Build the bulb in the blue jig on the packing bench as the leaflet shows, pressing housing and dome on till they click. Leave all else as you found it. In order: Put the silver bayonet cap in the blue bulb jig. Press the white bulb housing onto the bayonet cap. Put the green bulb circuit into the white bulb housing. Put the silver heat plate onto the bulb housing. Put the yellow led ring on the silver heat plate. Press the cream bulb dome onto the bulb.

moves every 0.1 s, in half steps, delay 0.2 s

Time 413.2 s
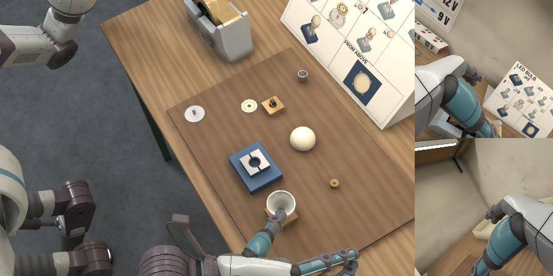C557 R514697319569538561571474435119t521487652i530630654m506630655e388765258 L461684489575540447446490416119t521513652i530370654m506370654e344758505

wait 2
Ri501500500m501500500
Ri503500500m502500500
Rm503500500
Ri502501500
hold
Ri501500500
hold
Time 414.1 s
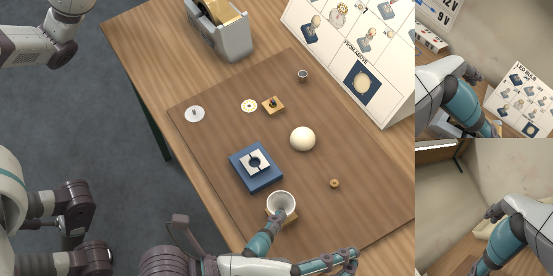C557 R514697319569538561571474435119t521486652i533630654m509630655e388765258 L461684489575540447446490417119t521513652i530370654m506370654e344758505

Ri500497501
R500498506501496496500t500503501i500494501m500496500
R501492511502490489500t500507501i500491501m500493500
R502488521500482482500t500510501i500490500m500490500
R504484531500476476500t500510501i500490500m500490500
R506482544501474472500t500510500i500490500m500489500
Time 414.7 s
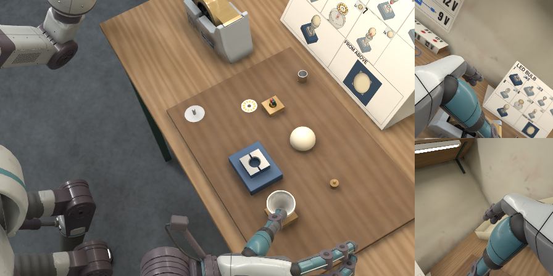C557 R514696321568534565573471438111t521492653i533621655m509625654e385765257 L461684489575540447446490417119t521513652i530370654m506370654e344758505

R507478552503474470500t500510500i500490500m500489500
R509480559500474470500t500510500i500490500m500489500
R509482562498474469500t500510500i500490500m500489500
R507486563496474469500t500510500i500490500m500489500
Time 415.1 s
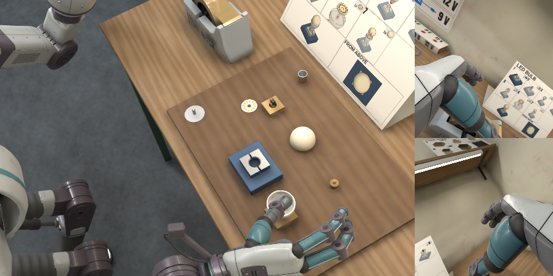C557 R515691331561521577576456452084t522505653i533608655m509611654e386763255 L461684489575540447446490417119t521513652i530370654m506370654e344758505

R507490563494476468500t500510500i500496500m500495500
R508494566491478468500t500503500i500496500m500495500
R508498566490478469500t500502500m500496500
R508498566487480469500t500503500m500497500
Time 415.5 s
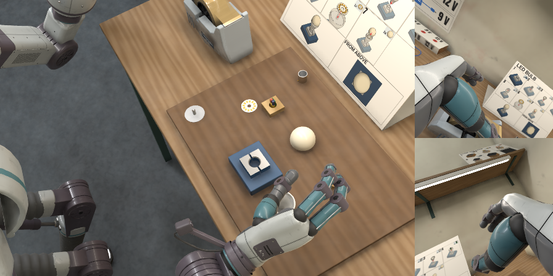C557 R516688343551513585572439466063t522515654i533598655m509600655e390759251 L461684489575540447446490416119t521513652i530370654m506370654e344758505

R508500566486482468500t500507499i500496499m500497499
R508500566482484470500t500501500i500500499m500499500
R510500566477486471500t500502500i500499500m500498500
R512500567473488473500t500499500i500502500m500501500
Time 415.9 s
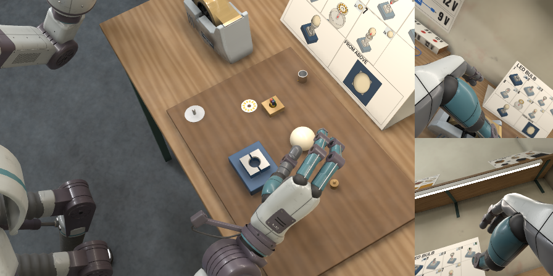C557 R517687358542511590559421482056t522520653i533595655m509596654e402751246 L461684489575540447446490416119t521513652i530370654m506370654e344758505

R511500569470490476500m500501500
R508502569468492479500t500499500i500501500
R505502569464496483500
R505502563464498489500
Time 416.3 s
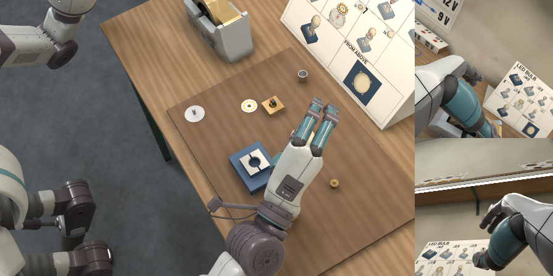C557 R520688374537521590541409505055t522520653i533596654m509596654e422735242 L461684489575540447446490416119t521513652i530370654m506370654e344758505

R503502556469500493500
R504504552469500496500
R503506551469502499500e559418500
R502506548470502500500e556430510
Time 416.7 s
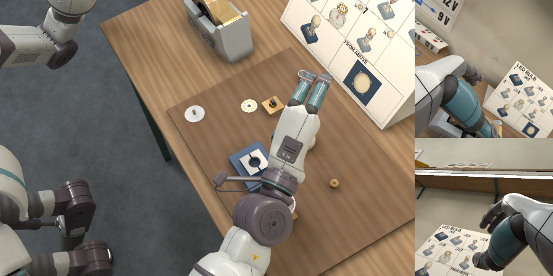C557 R520689386538537585534409525056t521520653i533596654m509596654e433722241 L461684489575540447446490416119t521513652i530370654m506370654e344758505

R502512548470502503500e553442519
R505512551469502504500e558448528
R507514555468502506500e560464541
R506518559465502509500e564472555
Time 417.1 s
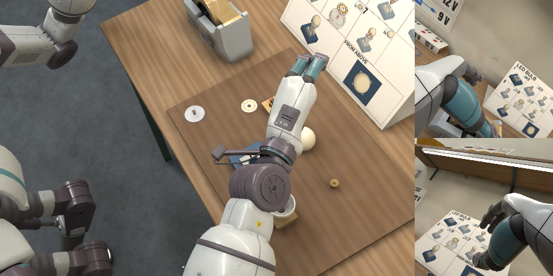C557 R521691397539554574534416543056t521520653i533596654m509596654e445708243 L461684489575540447446490416119t521513652i530370654m506370654e344758505

R505518563462502512500
R505520566462502515500
R503524565464502516500
R506530562463502517500
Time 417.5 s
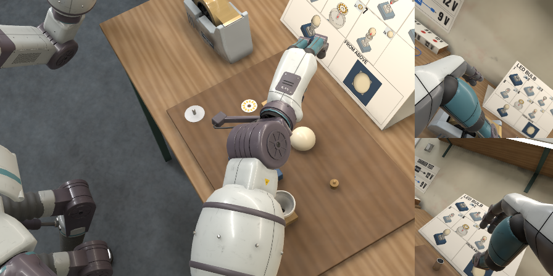C557 R523697410535575555541434564056t521520653i533596654m509596654e463701259 L461684489575540447446490416119t521513652i530370654m506370654e344758505

R507534561464502519500
R506538559466502520500
R506542556467500521500
R507546549467500521500
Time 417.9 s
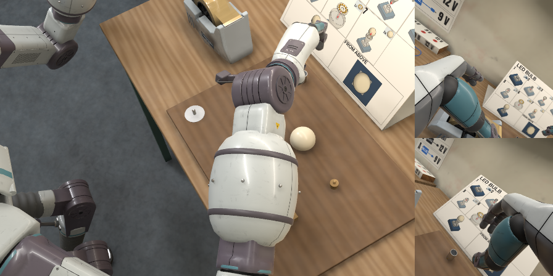C557 R523705423524591533549459577056t521520653i533596654m509596654e475697279 L461684489575540447446490416119t521513652i530370654m506370654e344758505

R506550544469500523500e535476586
R506548532471500523500
R505544521474502520500
R503536511482500514500
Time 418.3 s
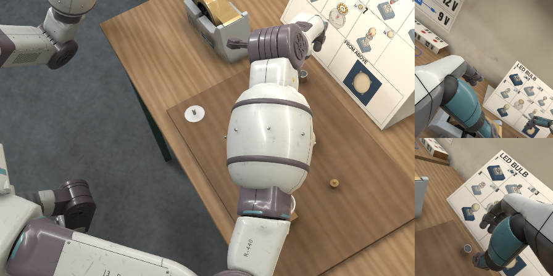C557 R524715432508599510553487584056t521520653i533596654m509596654e483693297 L461684489575540447446490416119t521513652i530370654m506370654e344758505

R502524504
R501512499
hold
R500502500
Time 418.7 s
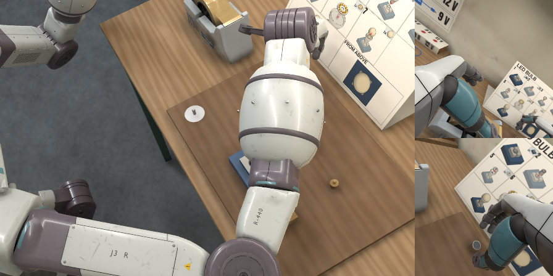C557 R524722433499600500554501584056t521520653i533596654m509596654e484693303 L461684489575540447446490417119t521513652i530370654m506370654e344758505

hold
hold
hold
R499502499500492500500t500503500i500498500m500498500
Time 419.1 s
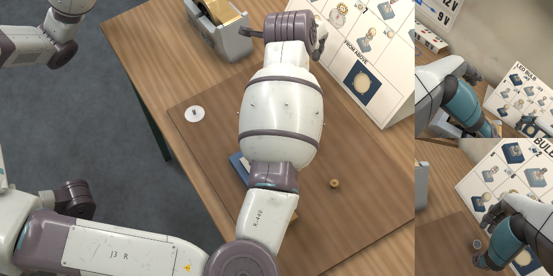C557 R524723433500600500554500584056t521520653i533596654m509596654e484693302 L461684489575540447446490417119t521513652i530370654m506370654e344758505

R499504499500484500500t500505500i500495500m500495500
R501506499500476500500t500505500
R501508499500470500500t500504500i500496500m500495500
R500510500500468500500t500504500i500496500m500495500
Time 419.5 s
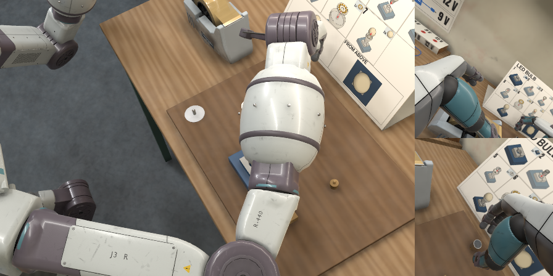C557 R524723433500600500547500588049t522523653i533593654m509593654e484694302 L461684489575540447446490417119t521513652i530370654m506370654e344758505

R500510500500468500500t500504500i500496500
R500508500501468501500t500506499e500500506
R500508500501470501500t499500500i500500501
R500512500500472500500t500503500i500499500m500498500
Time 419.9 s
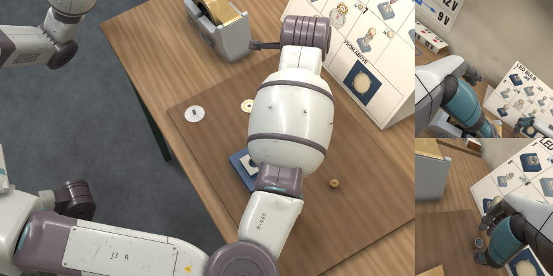C557 R524725433501600500524500597040t522528653i533588654m509587654e484695303 L461684489575540447446490417119t521513652i530370654m506370654e344758505

R499518501500476500500t500499500i500499500m501500500
R500518503500486500500i500499500m500501500
R500516500m500501500
hold
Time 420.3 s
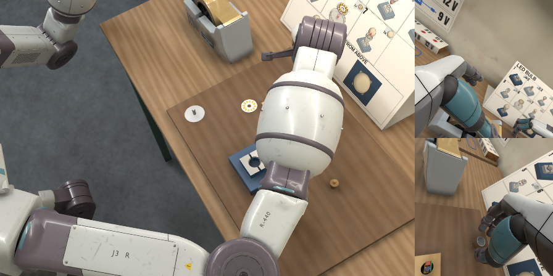C557 R524728433501600500505500600037t522530653i533587655m509586654e484697305 L461684489575540447446490417119t521513652i530370654m506370654e344758505

hold
R500500500
hold
Rt500501500i500497499m500499500
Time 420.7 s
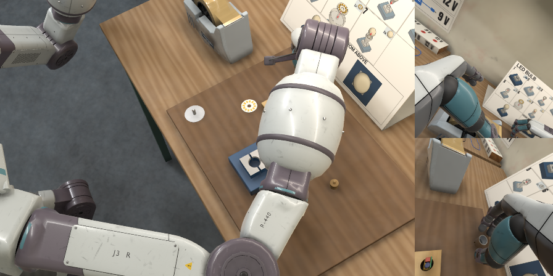C557 R524730433501600500505500600038t521529653i533587655m509587654e483697305 L461684489575540447446490417119t521513652i530370654m506370654e344758505

Rt500504500i500494499m500495500
Ri500495500
Rt500504500i500497500m500495500
Rt500503500i500496500m500495500
Rt500503500i500496500m500495500
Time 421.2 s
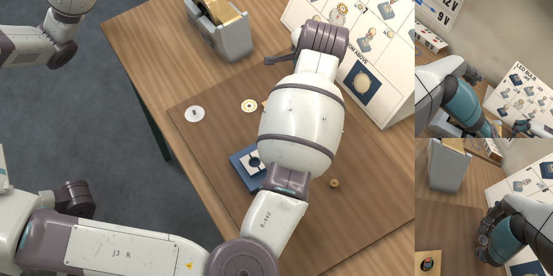C557 R524730433500600500505500600029t522533653i533581654m509582654e483697305 L461684489575540447446490417119t521513652i530370654m506370654e344758505

Rt500503500i500496500m500495500
Rt500503500i500496500m500495500
Rt500503500i500496500m500495500
Rt500504500i500496500m500495500
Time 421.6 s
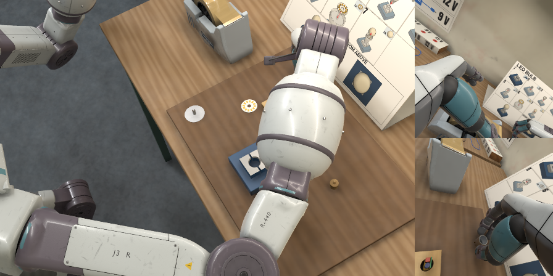C557 R524730433500600500505500600020t522536653i533576654m509576654e483697305 L461684489575540447446490417119t521513652i530370654m506370654e344758505

Ri500496500m500495500
Rt499500500i500499500m500499500
Rt500508498i499497499m500497498
Rt501516495i499494497m499494496
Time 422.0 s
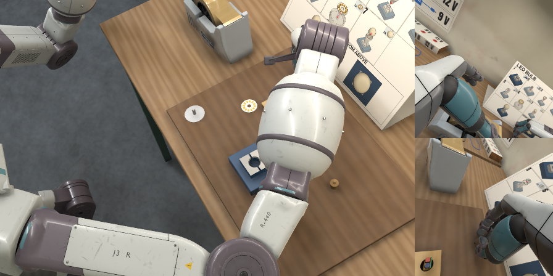C557 R524730433501600500505500600015t522537653i534573655m509572655e483697305 L461684489575540447446490417119t521513652i530370654m506370654e344758505

Rt502521493i498491496m499491495
Rt502519494m499492496
Ri498490497m500492497
hold
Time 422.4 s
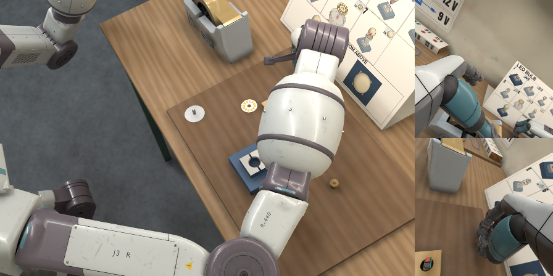C557 R524730433500600500505500600011t522541652i533574654m508571653e483697305 L461684489575540447446490417119t521513652i530370654m506370654e344758505

hold
R498492496500504500500
R495486490500512500500
R489480479500522500500
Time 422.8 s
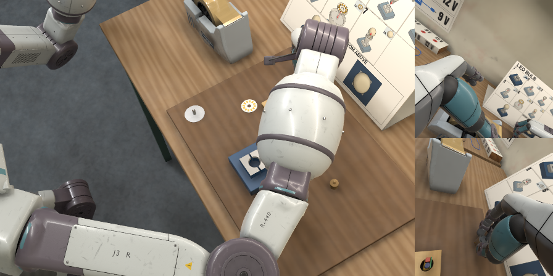C557 R524730433500600500505500600011t522540652i533573654m509571654e483697305 L461684489575540447446490417119t521513652i530370654m506370654e344758505

R481482467500530500500
R475482453500536500500
R470486446501536501500e484486431
R469486442501536501500
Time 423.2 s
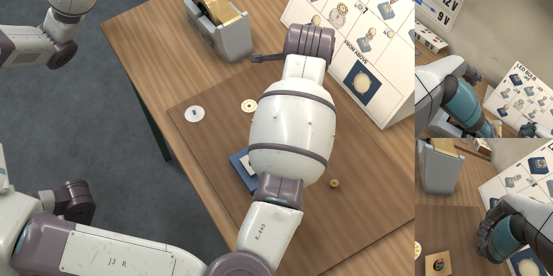C557 R521725426501600500527500596011t522540652i533573654m509571654e482695295 L461684489575540447446490417119t521513652i530370654m506370654e344758505

R469488442499536501500
R470488443499536501500
R469490442499536501500
R469488442500536500500
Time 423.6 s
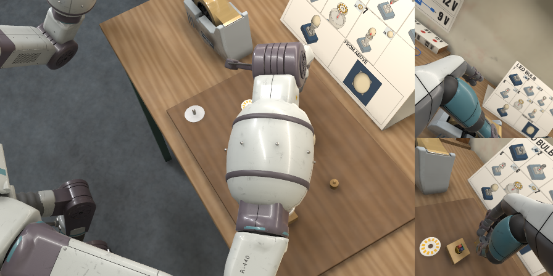C557 R514723414500600500552500586011t522540652i533573654m509571654e477693281 L461684489575540447446490417119t521513652i530370654m506370654e344758505

R469488442500536500500
R469490442499536501500
R467492444497536500500
R469492445497536500500e484484464
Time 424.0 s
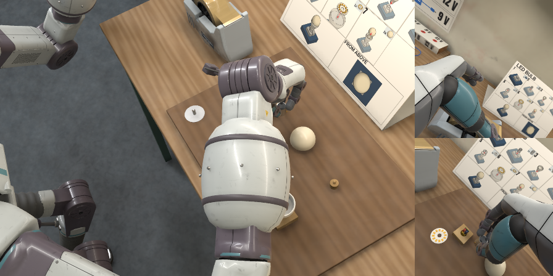C557 R508720403500600501570499571011t522540652i533573654m509571654e474692273 L461684489575540447446490417119t521513652i530370654m506370654e344758505

R469494442499536501500
R467494441499536501500
R469494442499536501500
R470494443497536500500
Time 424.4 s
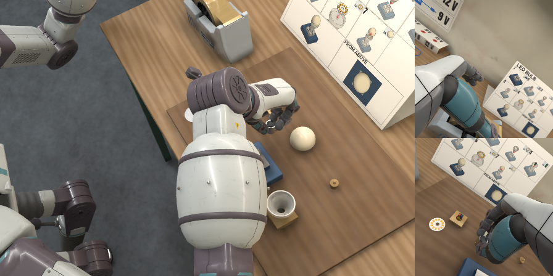C557 R500719389500600501589499546011t522540652i533573654m509571654e468689262 L461684489575540447446490417119t521513652i530370654m506370654e344758505

R470496446496534502500
R474498455496536502500
R481502464499536501500e500494500
R489506476499530501500
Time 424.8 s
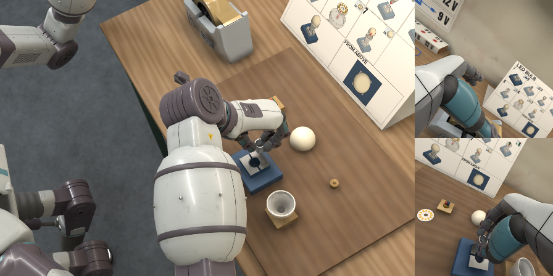C557 R494717377500600501598499521011t522540652i533573654m509571654e465688258 L461684489575540447446490417119t521513652i530370654m506370654e344758505

R492506488497522500500
R496504496496512502500
hold
hold
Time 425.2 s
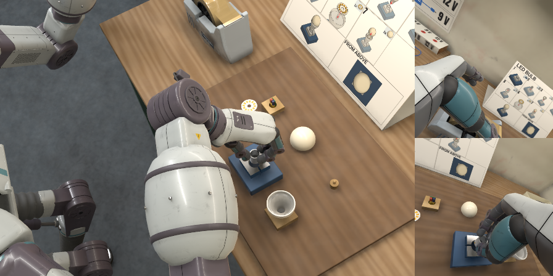C557 R492718374500600501600500504011t522540652i533573654m509571654e466688259 L461684489575540447446490417119t521513652i530370654m506370654e344758505

R501500501500500500500
hold
hold
R500502500500502500500
R499506501500504500500
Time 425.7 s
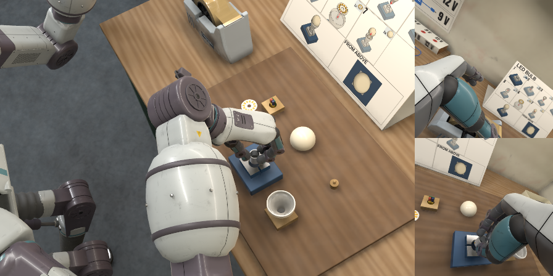C557 R492718374500600500600500504011t522540652i533573654m509571654e466688259 L461684489575540447446490417119t521513652i530370654m506370654e344758505

R499508501500504500500
R499510501i498489496
R499510499
R499510499
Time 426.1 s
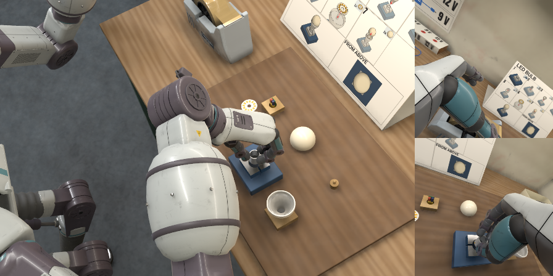C557 R492719374500600500600500502011t522540652i533573654m509571654e467689260 L461684489575540447446490417119t521513652i530370654m506370654e344758505

R500510500
R501510501
R501510501
R500510500
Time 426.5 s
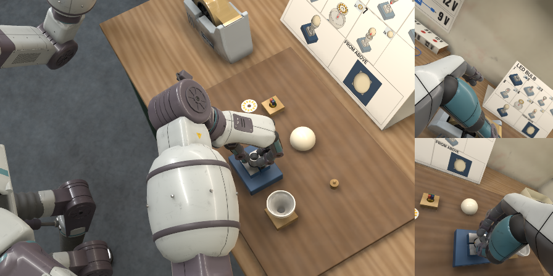C557 R492722374500600500600500501011t522540652i534573654m509571654e466690260 L461684489575540447446490417119t521513652i530370654m506370654e344758505

hold
hold
hold
Rt501509497i499494498m500496498
